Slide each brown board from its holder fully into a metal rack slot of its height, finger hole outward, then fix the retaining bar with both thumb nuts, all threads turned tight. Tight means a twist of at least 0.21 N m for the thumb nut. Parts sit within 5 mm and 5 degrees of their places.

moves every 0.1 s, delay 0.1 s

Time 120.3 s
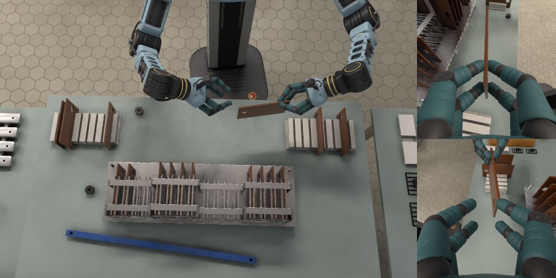C572 R512751361582557508509501400025t519479631i519521631m481521631r481479631e447764416 L558760361419558491488500599000t518506630i519492630m481493631r481507630e626757434

L499499502500501500500
hold
hold
R500499501
hold
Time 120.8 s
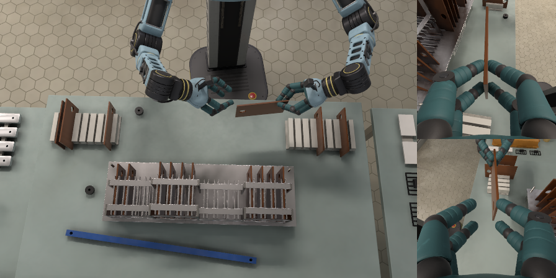C572 R512751361582557508510500400025t519479631i519521631m481521631r481479631e447764416 L557760362419558491489500599000t518506630i519492630m481493631r481507630e626757434

R502501500
R506505498
R512511494501501499500
R519517490
R523519490501502499500
R523518493
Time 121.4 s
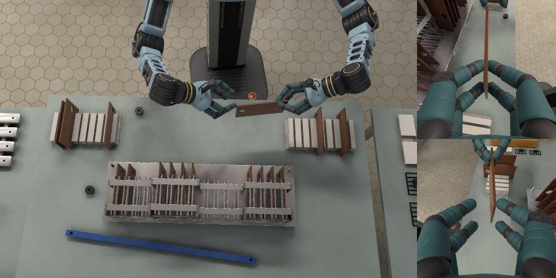C572 R516755359582556509509501400025t519479631i519521631m481521631r481479631e450765416 L557760362419558491489500599000t518506630i519492630m481493631r481507630e626757434

R521515498
R517511500
R513507501
hold
hold
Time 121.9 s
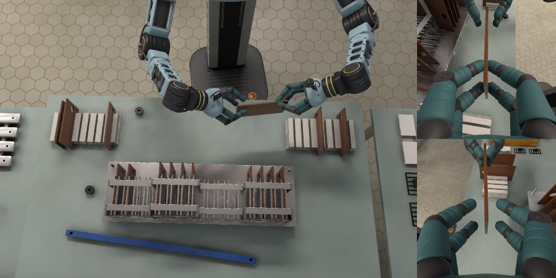C572 R524760357582556508508502400025t519479631i519521631m481521631r481479631e454767416 L557760362419558491489500599000t518506630i519492630m481493631r481507630e626757434

hold
hold
Rt500506500i500495500m500495500r500505500
Lt500477486m500535472
Rt500506500i500495500m500495500r500505500
Rt500506500i500495500m500495500r500505500
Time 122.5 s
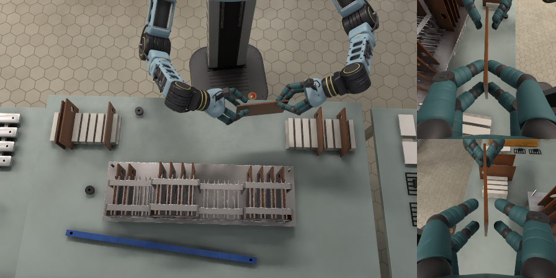C572 R524761357582556508508502400017t519484631i519517631m481517631r481483631e454767416 L557760362419558491489500599000t519506630i519492630m481493631r481507630e626757434

Rt500506500i500495500m500495500r500505500
Rt500506500i500495500m500495500r500505500
Rt500506500i500495500m500495500r500505500
Rt500506500i500495500m500495500r500505500
Rt500501499i500495500m500495500r500505500
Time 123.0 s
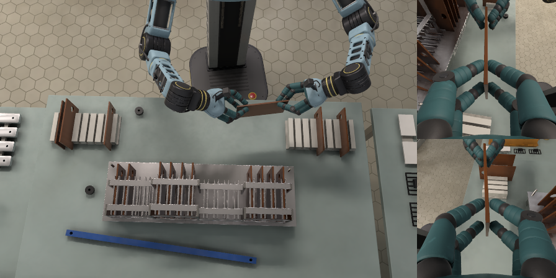C572 R524761357582556508508502400003t519492632i519511631m481511631r481490631e454767416 L557760362419558491489500599000t519506630i519492630m481493631r481507630e626757434

Ri500500499m500500499r500505500
R500500502t500509496i500491496m500491496r500508496
Rt500519491i500477487m500477487r500522487
Rt500526485i500465476m500464476r500533476
Rt500527483i500462472m500462472r500534474
Rt500526483
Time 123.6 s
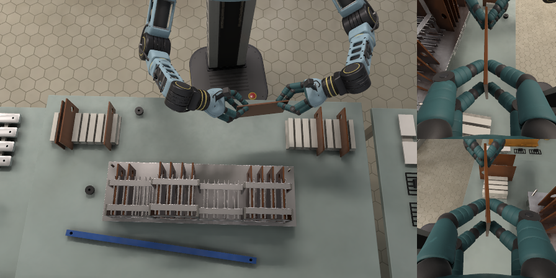C572 R524761357582556508508501400000t519494631i519509631m481509631r481494630e454767416 L557760362419558491489499599000t519506630i519492630m481493631r481507630e626757434

Le495503498
Le487511497
Le479518496
Le473521495
Le474519495
hold
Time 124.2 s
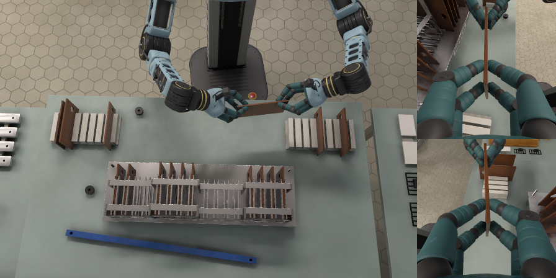C572 R524761357582556508508501400000t519494631i519509631m481509631r481494630e454767416 L557760362419558491489500599000t519506630i519492630m481493631r481507630e619763433

hold
hold
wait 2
Lt500488494i500520489m500520488r500480489
Lt500501500i500501500m500499500r500499500
Lt500502500i500498500m500498500r500502500
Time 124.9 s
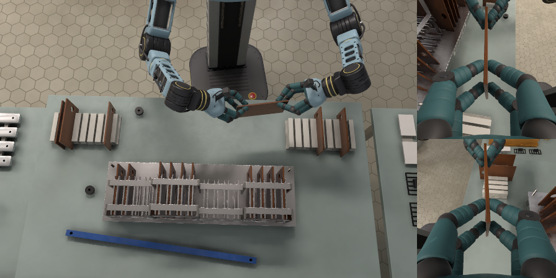C572 R524761357582556508508501400000t519494631i519509631m481509631r481494630e454767416 L557760362419558491489499599000t519507630i519491631m481492631r481507630e617765432

Lt500504500i500496500m500497500r500504500
Rt500525484 Lt500509500i500491500m500491500r500509500
Lt500510501i500490500m500490500r500510500
R500499501 Lt500507501i500495500m500493500r500507500
R500499501500500499500 Lm500497500
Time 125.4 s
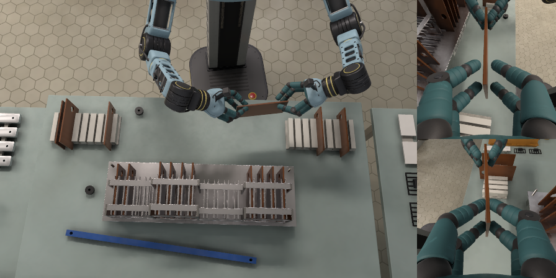C572 R524761357582556507508502400000t519494631i519509631m481508631r481494630e454767416 L557760362419558491489500599019t519517631i519482631m481483631r481517631e617765432

hold
hold
L504497501
L511492501
L523485504500497500500
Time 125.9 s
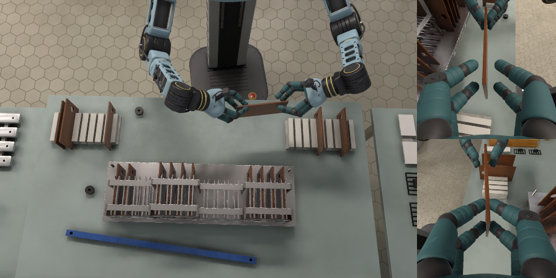C572 R524761357583556508508502400000t519494631i519509631m481508631r481494630e454767416 L558760362419558491489500599021t519518631i519481631m481481631r481519631e617764432

L539478508500491500500
R496500502500502500500 L551478514500481500500
R490501502500506500500 L560483521500469500500
R476503504500514500500 L561489526500459500500
R460506507500524500500 L560492529500454500500e537517565
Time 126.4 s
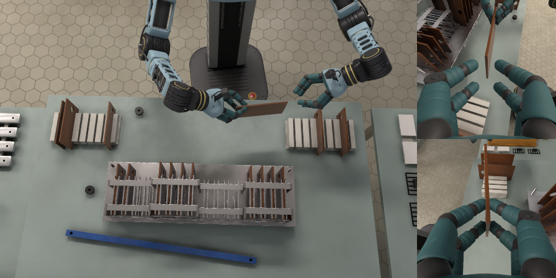C572 R523761357583556504504502400000t519494631i519509631m481508631r481494630e451769418 L576753365423558472465500594021t519518631i519481631m481481631r481519631e630767445

R443509508500534501500e459526547 L557492529500452500500e530513564
R430511508500541501500e456525558 L555492527500451500500e522509559
R425512507500545501500e459522564 L554492525500451500500e516506552
R425513507500546501500e465518565 L555493526500451500500e510505545
R427513508500547501500e475515564 L555494526500451500500
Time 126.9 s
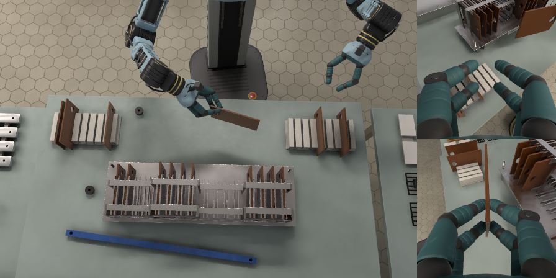C572 R498765358574557463454501411000t519494631i519509631m481508631r481494630e434779441 L600750375458558430414499551021t519518631i519482631m481481631r481519631e639771469

R427513509500547501500t500524485i500463471r500534474e484514561 L555496526500452500500
R426512510500548501500e494513557 L548496523500458499500
R425512509500548501500 L537497518500467499500
R432515505500548502500 L524497512500478499500
R444522498500546502500
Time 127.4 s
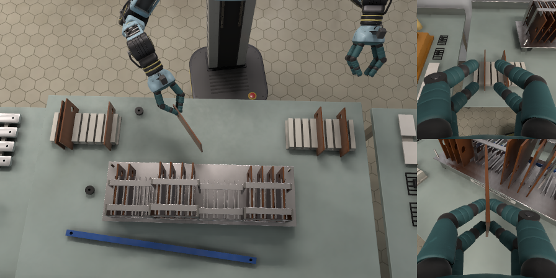C572 R467771361535557426409501458000t519494631i519509631m481508631r481494630e431784463 L621749383503557418400499496021t519518631i519482631m481481631r481519631e640772478

R461525492499540503500
R478524489499531502500 L502500502500498500500
R490518491499520502500
R497510495
R500505498500505501500
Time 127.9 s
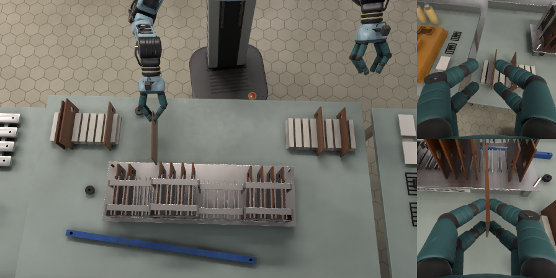C572 R453779357498557418400498502000t519494631i519509631m481508631r481494630e438789465 L623748384509558419401499489021t519518631i519482631m481481631r481519631e640772478

R500501500
hold
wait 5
L499499502
hold
hold
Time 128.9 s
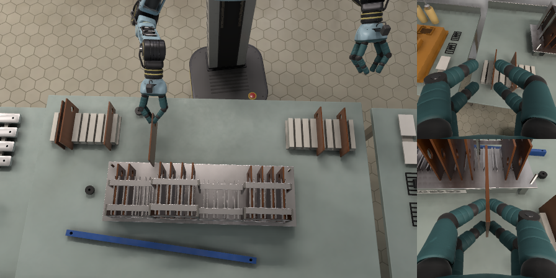C572 R453780357495558418400498505000t519494631i519509631m481508631r481494630e439789465 L623748385509557419401499489021t519518631i519482631m481481631r481519631e640772478

hold
R499502495
R498505488 L500500501
R497507480t500524487m500463472
R496507475
R497504473
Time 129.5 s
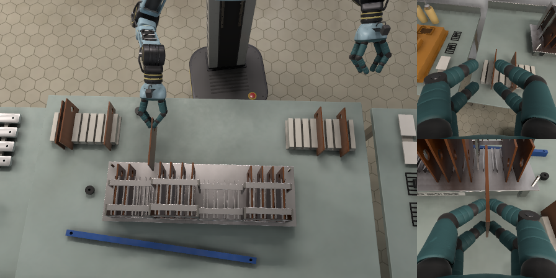C572 R452782351495558418400498505000t519494631i519509631m481508631r481494630e440789461 L623748385509557419401499489021t519518631i519482631m481481631r481519631e640772478

R497502473e499495476
R497501473
R497501472
R497500470
R497500460t500526482i500464473m500464473
